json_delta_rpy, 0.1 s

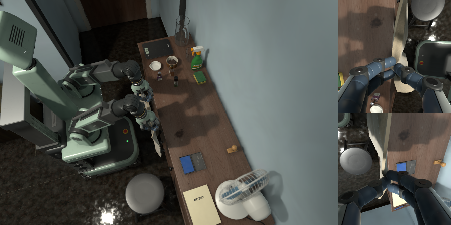R 440 -343 1108, 31 -15 -94, 95 3 31, 0, tips 0 -15 142, 12 -6 144, -12 -5 142. L 437 -170 1107, 16 -14 -98, -99 -1 -16, 0, tips 0 6 144, 12 -6 147, -12 -6 145. Camera 397 -777 2134, 12 43 -89, 96 -27 0

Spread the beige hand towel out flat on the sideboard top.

{}
